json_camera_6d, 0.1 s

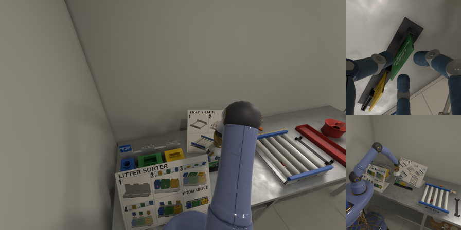R 246 274 857, 0 79 61, -24 -59 77, 30, tips 0 -23 146, 20 12 147, -20 11 146. Base. Camera 828, 0 -79 -61
{"arm": {"position": [0.246, 0.274, 0.857], "rotation": [-0.971, 0.149, -0.187, -0.239, -0.593, 0.769], "gripper": 0.030, "thumb": [0.000, -0.023, 0.146], "index": [0.020, 0.012, 0.147], "middle": [-0.020, 0.011, 0.146]}, "base": [0.000, 0.000, 0.000]}

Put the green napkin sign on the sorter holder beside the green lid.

{"arm": {"position": [0.246, 0.281, 0.861], "rotation": [-0.971, 0.150, -0.186, -0.239, -0.594, 0.768], "gripper": 0.027, "thumb": [0.000, -0.021, 0.146], "index": [0.018, 0.010, 0.147], "middle": [-0.018, 0.010, 0.146]}, "base": [0.000, 0.000, 0.000]}
